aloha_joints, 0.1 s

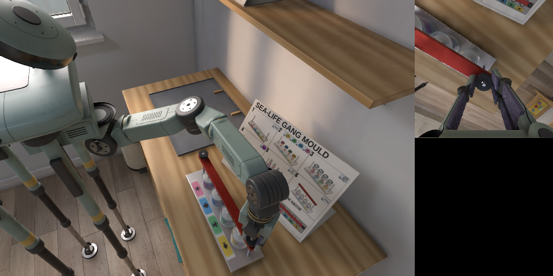R joints 25 112 90 65 70 99 -124, 540 -525 142, 0 0 -100, 55 -84 0, 30. Torso joints 617. Base. Camera 308 -754 853, 27 64 -72, 92 -40 -1
[0.431, 1.957, 1.579, 1.136, 1.215, 1.726, -2.169, 0.25, 0.617, 0.000, 0.000, 0.000]

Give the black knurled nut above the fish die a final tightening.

[0.428, 1.953, 1.571, 1.141, 1.218, 1.721, -2.122, 0.17, 0.617, 0.000, 0.000, 0.000]
